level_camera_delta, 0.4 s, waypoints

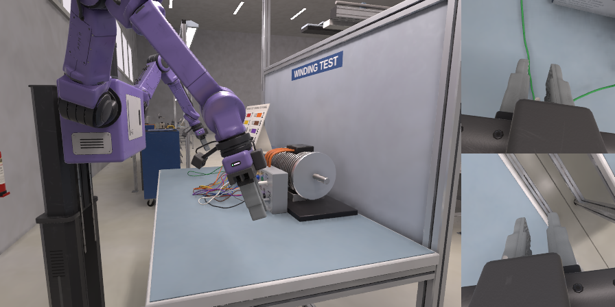R 54 184 491, 34 94 -6, -18 0 -98, 22. L -142 187 1521, 39 91 10, 26 -1 -96, 22. Base. Camera 351, 0 14 99, 100 1 0

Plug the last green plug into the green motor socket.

R500500501500500500500 L506501607499499505500 B500500500
